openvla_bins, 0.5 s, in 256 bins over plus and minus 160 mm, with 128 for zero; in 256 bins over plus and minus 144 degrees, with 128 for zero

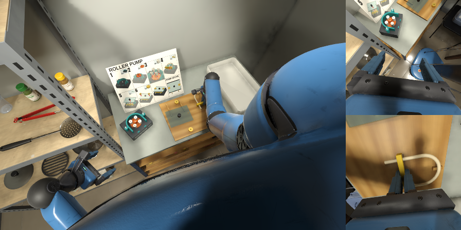R 207 -87 1042, -1 47 88, -39 -81 43, 11. L -282 194 641, 27 -6 96, 75 64 -17, 94. Camera 912, 0 -47 -88

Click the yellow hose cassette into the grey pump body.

97 127 95 128 127 126 0 128 128 128 128 128 128 255
